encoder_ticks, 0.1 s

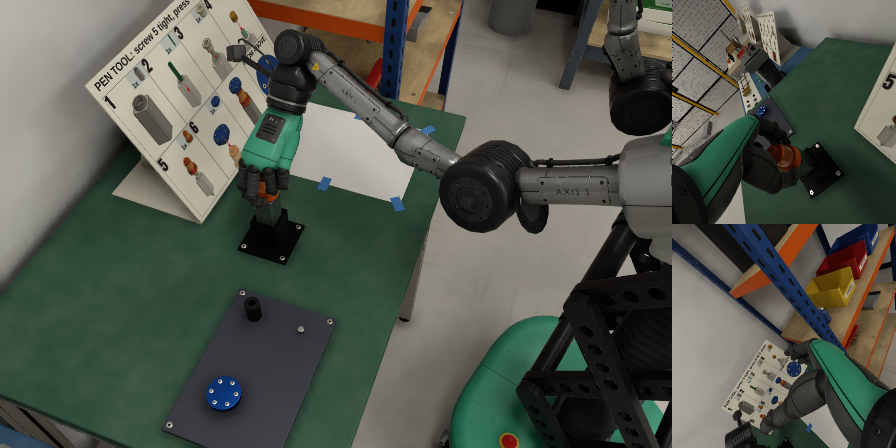R joints 31 -13 -18 130 -11 -93 93, 508 -31 447, 61 74 -29, 70 -67 -25, 96, tips 15 -12 123, 21 106 124, 4 106 125, -13 107 122, -28 104 102. L joints 53 6 -13 53 -24 -110 96, 588 319 135, 0 -1 -100, 18 -98 1, 36, tips 15 -21 125, 24 -72 126, 6 -71 126, -10 -40 66, -21 -39 60. Torso joints 345. Base. Camera 108 764 841, 38 -50 -78, -79 -61 0
2403,1897,1842,3523,1927,984,3101,96,15,-12,123,21,106,124,4,106,125,-13,107,122,-28,104,102,2654,2116,1905,2650,1780,798,3139,36,15,-21,125,24,-72,126,6,-71,126,-10,-40,66,-21,-39,60,345,0,0,2048

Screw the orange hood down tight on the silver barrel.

2404,1897,1843,3523,1928,984,3100,96,15,-12,123,21,106,124,4,106,125,-13,107,122,-28,104,102,2655,2115,1903,2648,1781,798,3136,20,15,-23,124,24,-71,125,6,-70,125,-10,-40,66,-21,-39,60,345,0,0,2048
